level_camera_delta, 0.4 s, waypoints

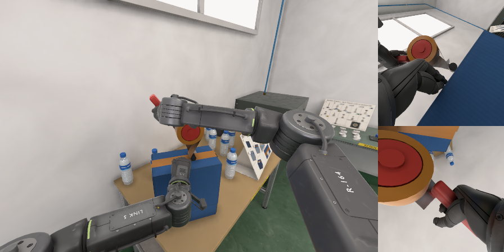R -74 175 565, 15 -14 98, -72 67 20, 0, tips 8 19 105, 20 30 75, 4 25 68, -7 21 69, -17 27 73. L -25 380 472, -16 59 79, -20 77 -61, 0, tips 10 -43 101, 19 -44 106, 3 -46 107, -11 -38 102, -23 -40 92. Base. Head -23 24. Camera 684, 0 40 92, 100 0 0

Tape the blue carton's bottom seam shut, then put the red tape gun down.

R447508487502500497501t502506500i500499498m500500498r500499498l503497495 L500506502499500500500t503501501i499506498m501507497r500500500l500500500 B500500500
